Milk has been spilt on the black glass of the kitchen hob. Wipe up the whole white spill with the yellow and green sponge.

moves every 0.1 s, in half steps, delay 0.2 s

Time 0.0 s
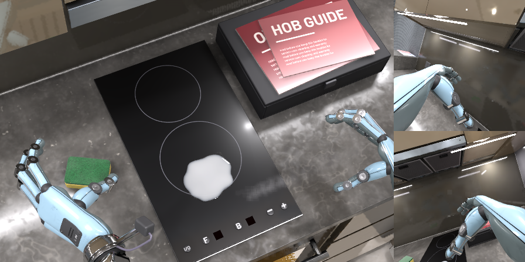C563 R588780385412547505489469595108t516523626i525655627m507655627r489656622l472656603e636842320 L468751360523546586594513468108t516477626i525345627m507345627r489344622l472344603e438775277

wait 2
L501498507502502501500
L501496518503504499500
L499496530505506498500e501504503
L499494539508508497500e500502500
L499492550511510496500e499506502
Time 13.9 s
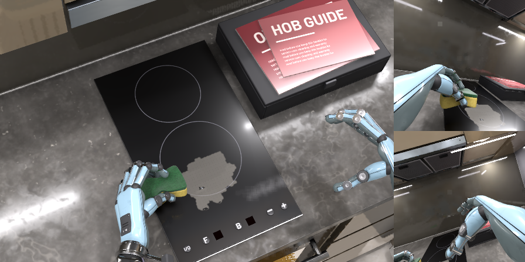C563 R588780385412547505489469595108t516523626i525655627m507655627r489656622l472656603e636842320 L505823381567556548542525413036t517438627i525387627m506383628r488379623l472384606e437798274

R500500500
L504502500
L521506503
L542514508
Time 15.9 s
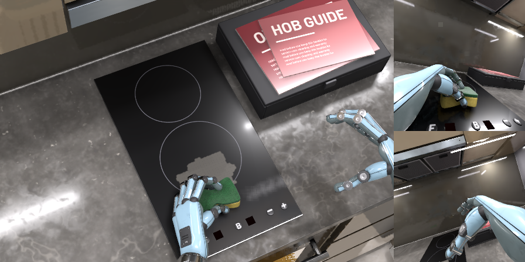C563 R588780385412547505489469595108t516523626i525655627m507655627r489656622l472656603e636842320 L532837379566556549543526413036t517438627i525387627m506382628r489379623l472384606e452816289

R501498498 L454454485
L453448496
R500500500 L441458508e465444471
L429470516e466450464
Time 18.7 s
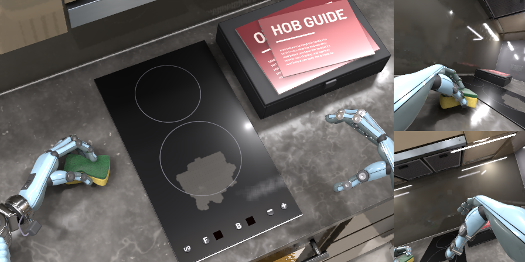C563 R588780385412547505489469595108t516523626i525655627m507655627r489656622l472656603e636842320 L462836394582556511496525403036t517438627i525387627m506382628r488379623l472384606e445805285

L500504500
hold
hold
Li499499500m500503500r500500499l501500501
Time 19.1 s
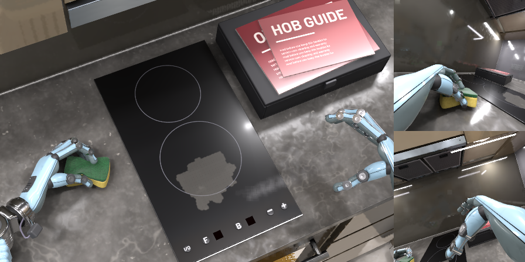C563 R588780385412547505489469595108t516523626i525655627m507655627r489656622l472656603e636842320 L462837393582557511496525403036t517438627i525387627m506382628r488379623l472384606e445806285

Lt499505501i500493501m500497501r500495500l501494502
Lt499517501i500481501m500485501r500486500l501482502
Lt499522500i500476500m500480500r500484499l500474500
Lt499521499i500479499m500481498r500485499l500479498
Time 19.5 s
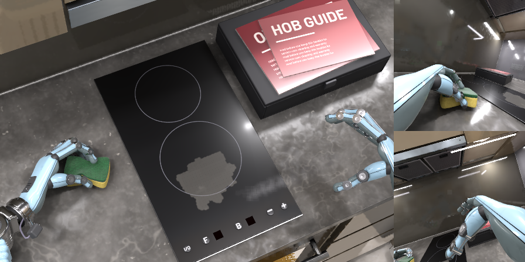C563 R588780385412547505489469595108t516523626i525655627m507655627r489656622l472656603e636842320 L462837393582557511496525403050t517444628i525380628m506377629r488373623l472376608e445806285

Lm500488498r500491500
Lt500505499m500495499
hold
Lm500501500
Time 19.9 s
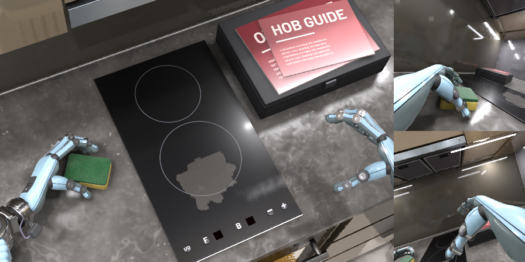C563 R588780385412547505489469595108t516523626i525655627m507655627r489656622l472656603e636842320 L462837393582557511496525403089t516464627i525359628m506358627r488358623l472356606e445806285

hold
hold
hold
hold
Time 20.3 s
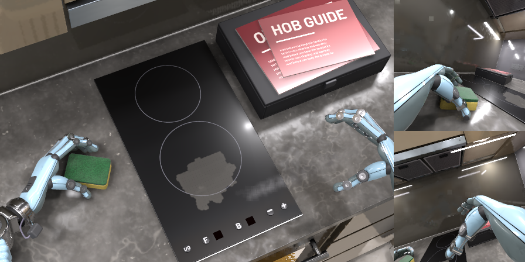C563 R588780385412547505489469595108t516523626i525655627m507655627r489656622l472656603e636842320 L462837393582557511496525403087t516463627i525359628m506358627r488358623l472355606e445806285

hold
L500478500500502500500t500506501i500488500m500489500r500489500l499487496
L500454500t500513500i500486500m500487500r500487500l499486494
L502438496t500510500m500488500r500488499l500493498
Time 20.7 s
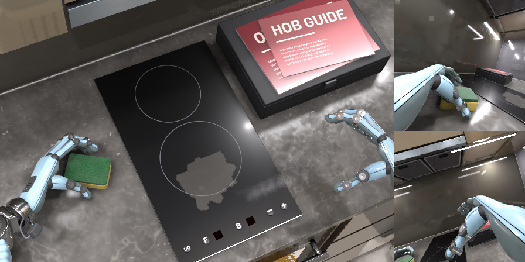C563 R588780385412547505489469595108t516523626i525655627m507655627r489656622l472656603e636842320 L462836394582557511496525403091t516464627i525356628m506357627r488356623l472351606e445805285

L503434488501500498500t500510498l501501501
L506434472500502496500
L508436458500502496500
L510440445501502494500e467474434
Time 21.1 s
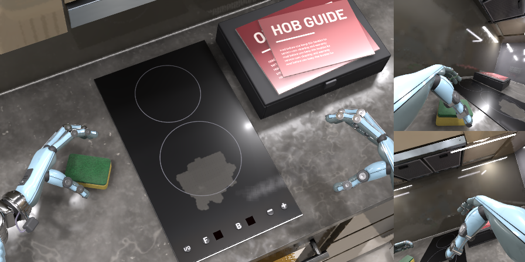C563 R588780385412547505489469595108t516523626i525655627m507655627r489656622l472656603e636842320 L463822391583555510495525403108t516476627i525345628m506345627r488344622l472344603e440797279

L511444439500502491500t500501500
L509456447
L507468461500504496500
L505482480
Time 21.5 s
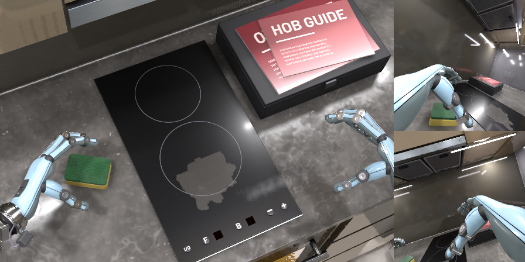C563 R588780385412547505489469595108t516523626i525655627m507655627r489656622l472656603e636842320 L465810379585552510496525403108t516477626i525345628m506345627r488344622l472344603e433791265

L503494495501502498500
L500500500
hold
hold
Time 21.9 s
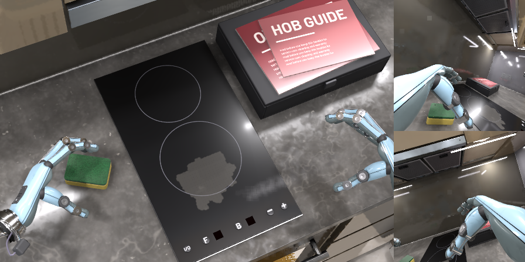C563 R588780385412547505489469595108t516523626i525655627m507655627r489656622l472656603e636842320 L466808376586551509495525403108t516477626i525345628m506345627r488344622l472344603e432790263

hold
hold
hold
hold
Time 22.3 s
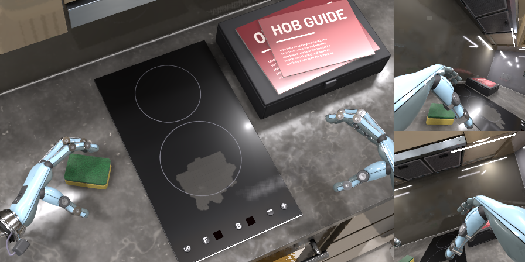C563 R588780385412547505489469595108t516523626i525655627m507655627r489656622l472656603e636842320 L466808376586551509495525403108t516477626i525345628m506345627r488344622l472344603e432790263

hold
hold
hold
hold
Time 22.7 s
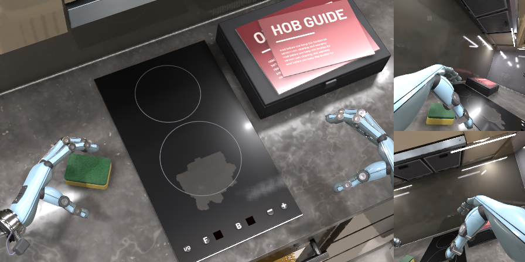C563 R588780385412547505489469595108t516523626i525655627m507655627r489656622l472656603e636842320 L466808376586551509495525403108t516477626i525345628m506345627r488344622l472344603e432790264

hold
hold
hold
hold
